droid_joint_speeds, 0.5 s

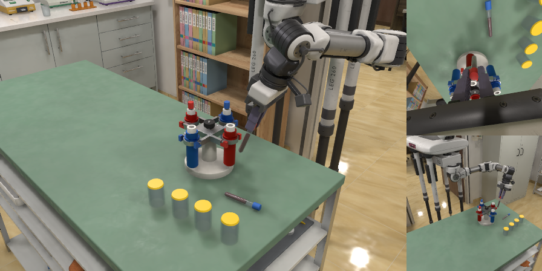R joints -76 94 77 101 66 93 62, 691 144 189, 0 -33 -94, 100 0 0, 15. Torso joints 688. Base. Camera 1400 506 608, -71 -50 -50, -58 81 0

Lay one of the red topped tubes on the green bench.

[-0.11, -0.43, 0.22, -0.18, 0.09, -0.15, 0.39, 0.88, 0.001, 0.000, 0.000, 0.000]
